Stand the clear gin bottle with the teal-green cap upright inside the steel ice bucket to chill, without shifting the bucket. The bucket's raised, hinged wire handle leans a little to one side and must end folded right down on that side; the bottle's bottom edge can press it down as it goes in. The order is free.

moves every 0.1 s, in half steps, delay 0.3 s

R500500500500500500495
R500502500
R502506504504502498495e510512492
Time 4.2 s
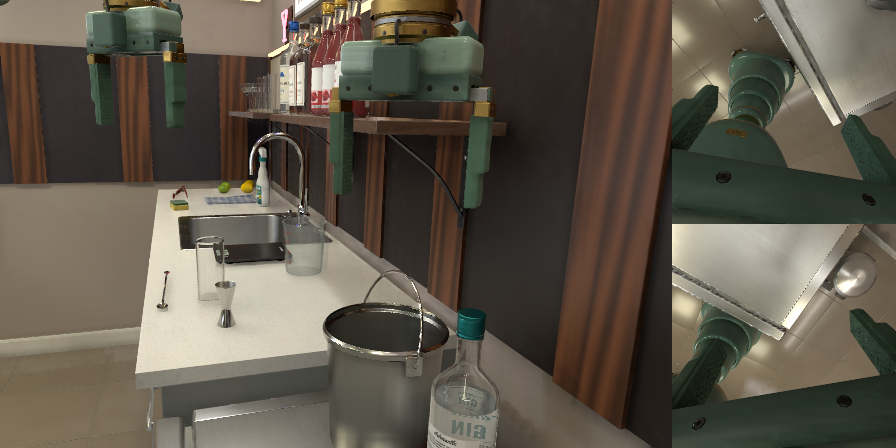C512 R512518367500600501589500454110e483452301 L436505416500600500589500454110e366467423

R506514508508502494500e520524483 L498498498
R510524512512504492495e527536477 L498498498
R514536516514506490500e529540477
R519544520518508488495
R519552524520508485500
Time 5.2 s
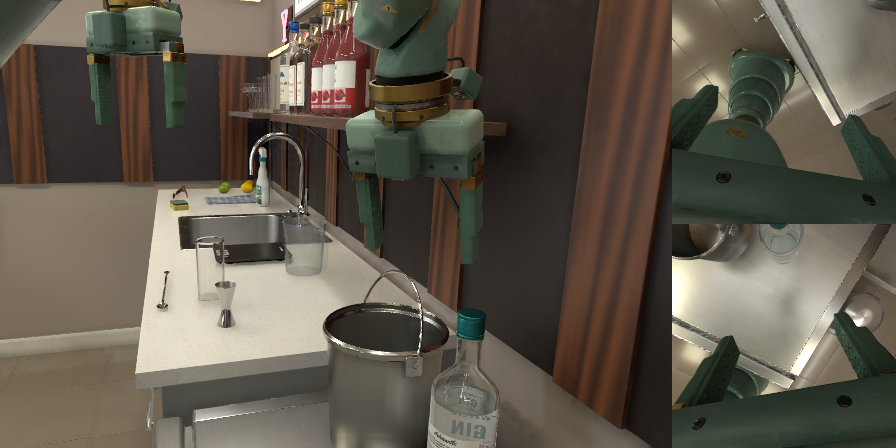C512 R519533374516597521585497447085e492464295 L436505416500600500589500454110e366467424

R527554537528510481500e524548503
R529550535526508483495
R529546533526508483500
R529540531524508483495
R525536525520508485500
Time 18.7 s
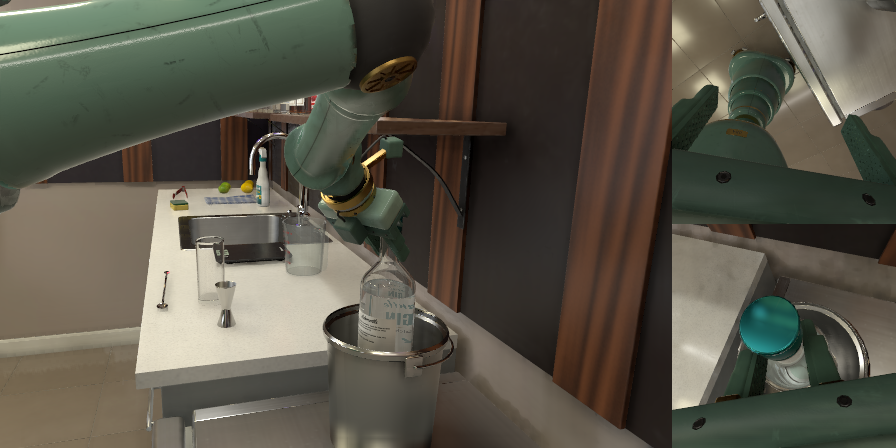C512 R520551438548570553574500433029e500483342 L436505416500600500589500454110e366467424

R496530496
R496522496
R496518494
R496508496
R496502496
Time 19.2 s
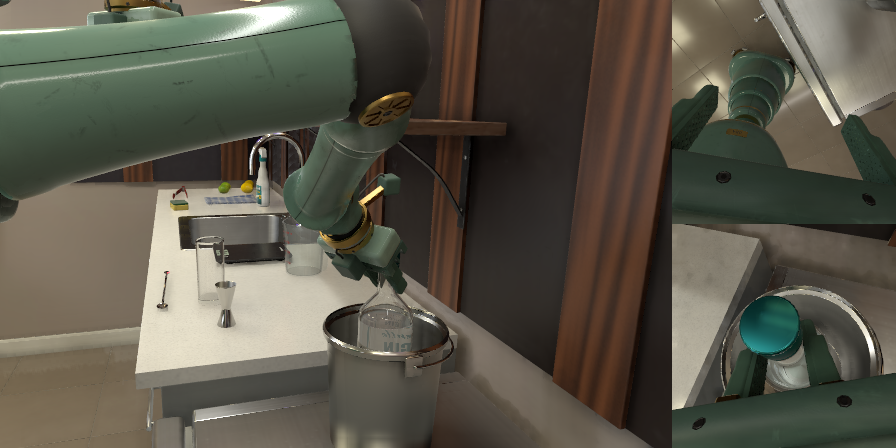C512 R519563438548570553574500433029e501489345 L436505416500600500589500454110e366467424

R496496498
hold
hold
hold
R498492496
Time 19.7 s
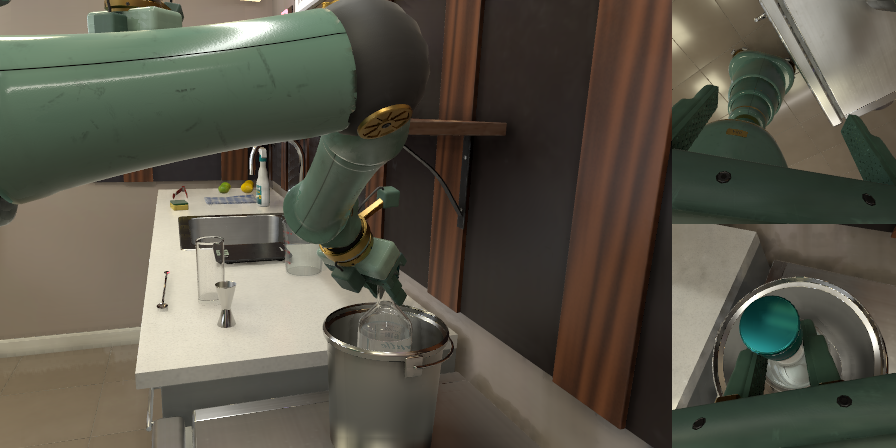C512 R519567438548570552574500433029e501491347 L436505416500600500589500454110e366467424

R498496496e498498504
R498500496e496494506
R496500498e496494506
R496496498e498498504
R496500496e498498504
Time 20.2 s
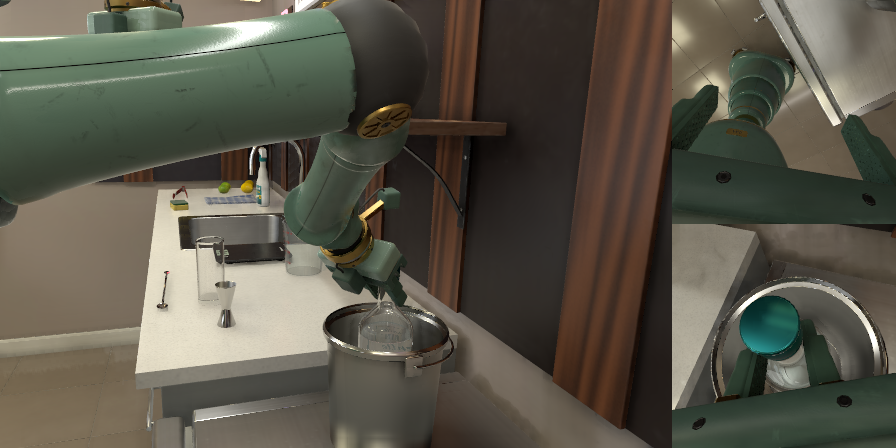C512 R520568438548570553574500433029e500491347 L436505416500600500589500454110e366467423

R498500496e498498504
R498498498e498498504
R496500496e496498508
R496496498e496494506
R498498496e498498504
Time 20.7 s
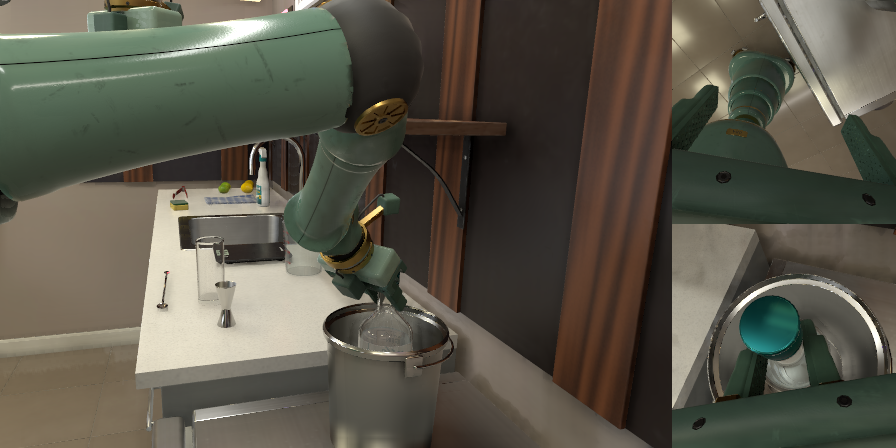C512 R520570438548570553574500433029e500491348 L436505416500600500589500454110e366467424

R498498496e498498504
R496500494e498498504
R496502496e496498508
R498494498500500500500
hold
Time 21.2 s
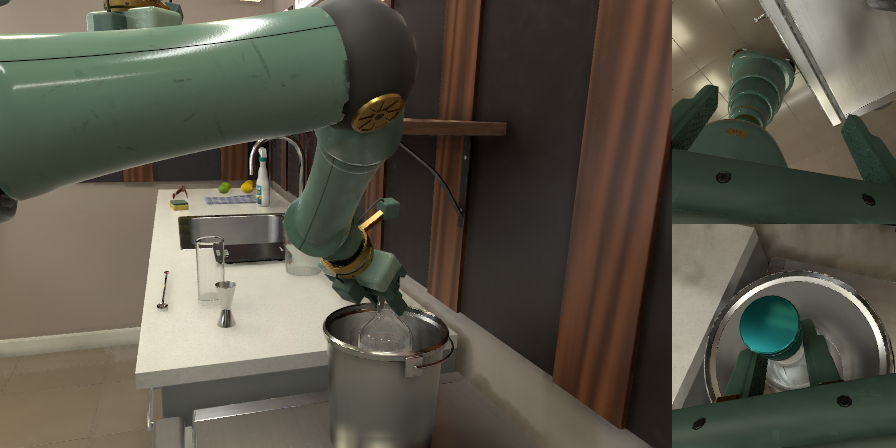C512 R520571438548570553574500433029e499491349 L436505416500600500589500454110e366467424

hold
hold
hold
hold
R498494498
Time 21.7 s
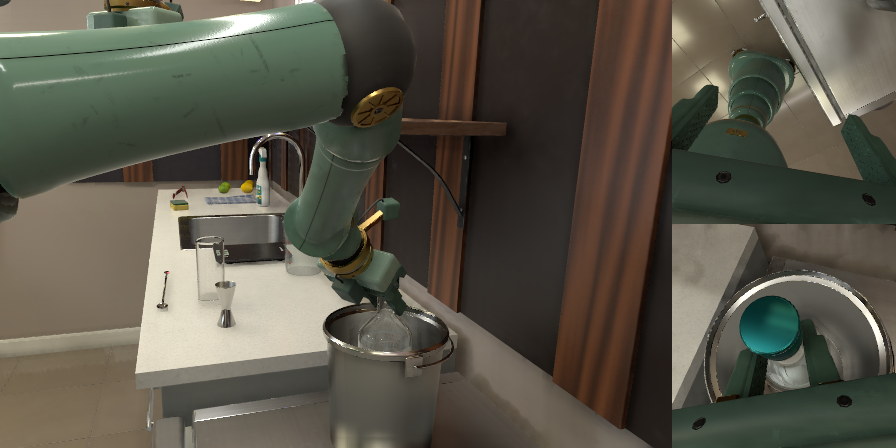C512 R520571438548570553574500433029e499490350 L436505416500600500589500454110e366467423

R500500498500500500536
hold
R498502498
hold
R498500500498500500511
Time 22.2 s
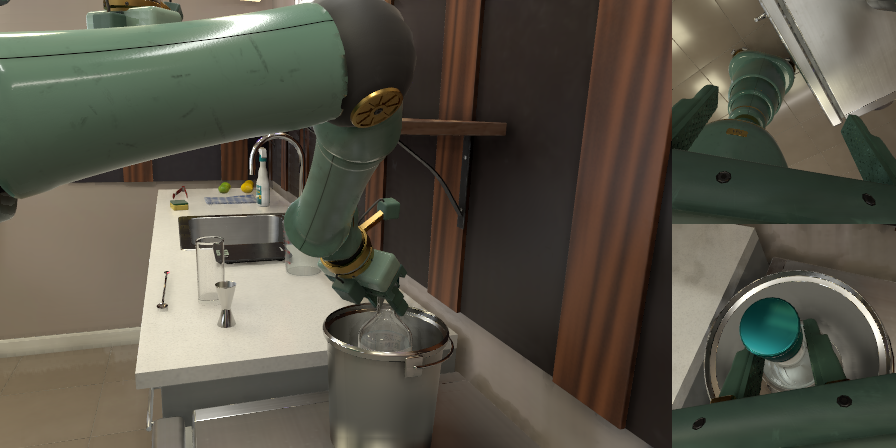C512 R520570438548570553574500433064e499490350 L436505416500600500589500454110e366467423

R496496496
R492490494500500500511
R488484488
R486476484500500500511
R481470476
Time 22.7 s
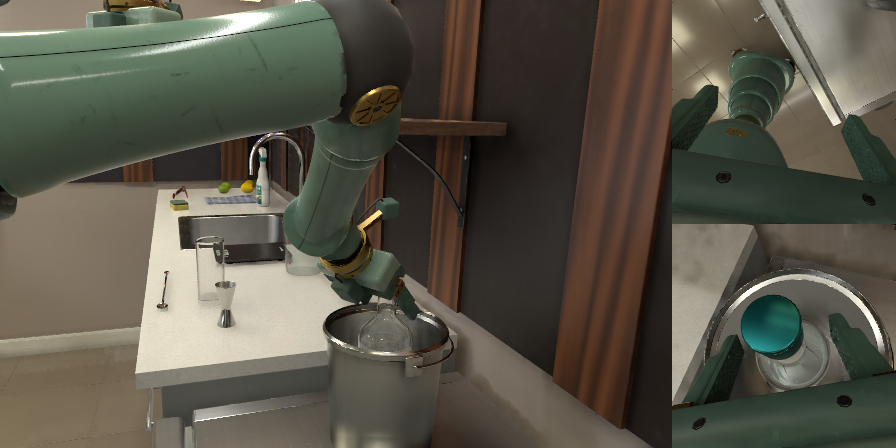C512 R519570437548570552574500433087e499489350 L436505416500600500589500454110e366467423

R477462471500500500511
R477458465e509478460
R479456463
R481454460
R485454458
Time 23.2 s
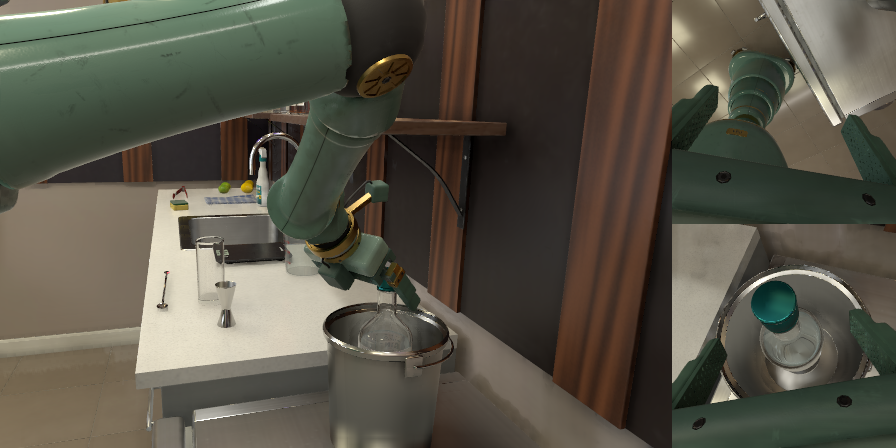C512 R514563432548570553574500433109e500485345 L436505416500600500589500454110e366467423

R491456456
R497456454
R501460456
R503466460
R505472466
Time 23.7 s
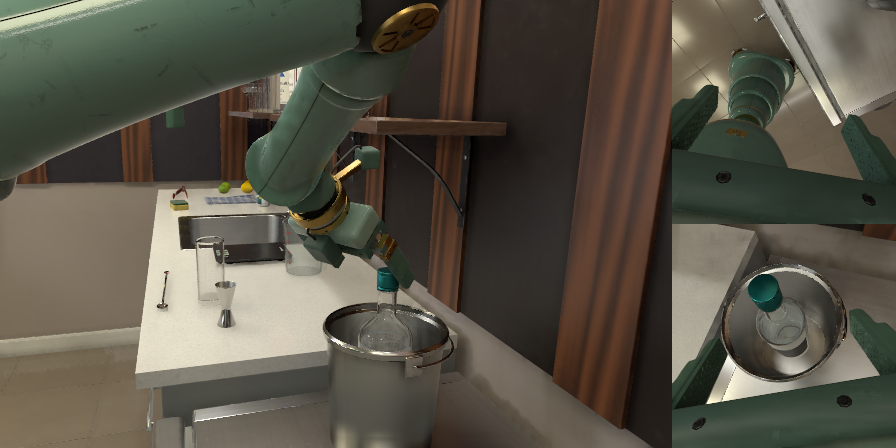C512 R511550420548570553574500433109e502478329 L436505416500600500589500454110e366467424

R507478470
R507484478
R506490486
hold
R500498498
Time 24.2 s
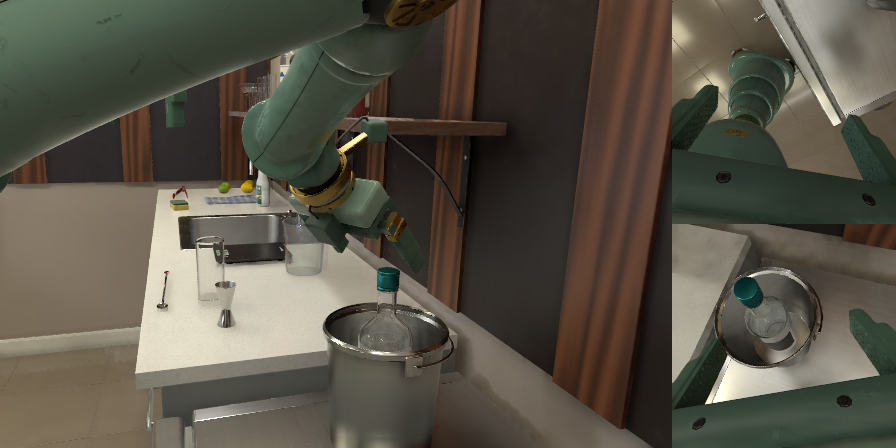C512 R512543412548570553574500433109e502477319 L436505416500600500589500454110e366467424

hold
hold
hold
hold
R500500500
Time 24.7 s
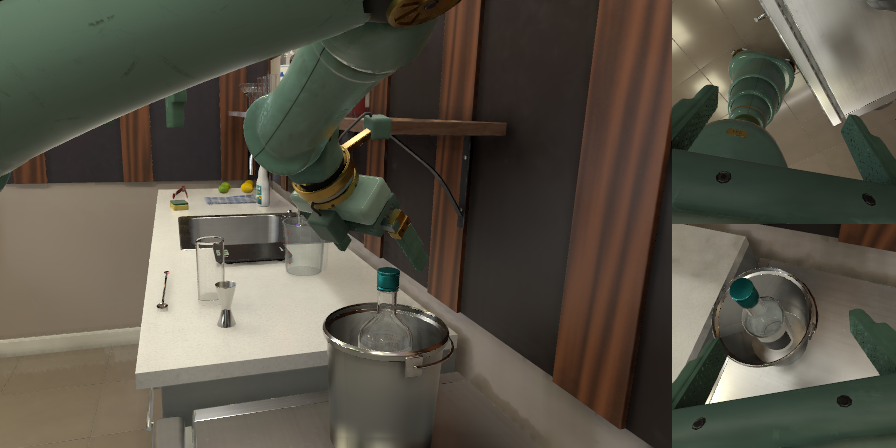C512 R513543411548570553574500433109e503477316 L436505416500600500589500454110e366467424

hold
R500500500
hold
R500498500
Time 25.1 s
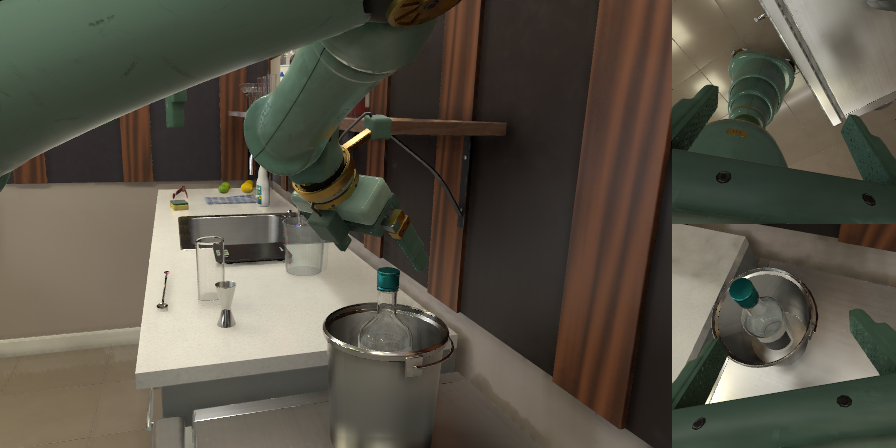C512 R513543411548570553574500433109e503477317 L436505416500600500589500454110e366467423

hold
hold
hold
hold
hold
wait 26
done
